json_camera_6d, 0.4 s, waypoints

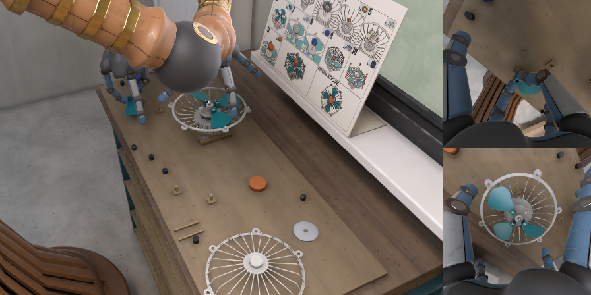R -26 -154 1197, -4 77 64, -49 -57 66, 195, tips 0 -111 178, 146 0 157, 0 110 179, -146 0 158. L -281 -154 1331, -3 72 70, 90 -29 34, 8, tips 0 14 179, 122 0 174, 0 -13 179, -122 0 174. Base. Camera 819, 0 -76 -65
{"right": {"position": [-0.026, -0.154, 1.197], "rotation": [-0.869, 0.287, -0.403, -0.493, -0.569, 0.658], "gripper": 0.195, "thumb": [0.000, -0.111, 0.178], "index": [0.146, 0.000, 0.157], "middle": [0.000, 0.110, 0.179], "ring": [-0.146, 0.000, 0.158]}, "left": {"position": [-0.281, -0.154, 1.331], "rotation": [-0.445, -0.635, 0.632, 0.895, -0.289, 0.339], "gripper": 0.008, "thumb": [0.000, 0.014, 0.179], "index": [0.122, 0.000, 0.174], "middle": [0.000, -0.013, 0.179], "ring": [-0.122, 0.000, 0.174]}, "base": [0.000, 0.000, 0.000]}

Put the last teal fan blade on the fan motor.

{"right": {"position": [-0.016, -0.145, 1.183], "rotation": [-0.901, 0.249, -0.356, -0.432, -0.587, 0.685], "gripper": 0.181, "thumb": [0.000, -0.098, 0.179], "index": [0.146, 0.000, 0.158], "middle": [0.000, 0.099, 0.179], "ring": [-0.145, 0.000, 0.158]}, "left": {"position": [-0.271, -0.161, 1.317], "rotation": [-0.355, -0.659, 0.663, 0.934, -0.221, 0.281], "gripper": 0.000, "thumb": [0.000, 0.009, 0.176], "index": [0.122, 0.000, 0.174], "middle": [0.000, -0.005, 0.175], "ring": [-0.121, 0.000, 0.174]}, "base": [0.000, 0.000, 0.000]}
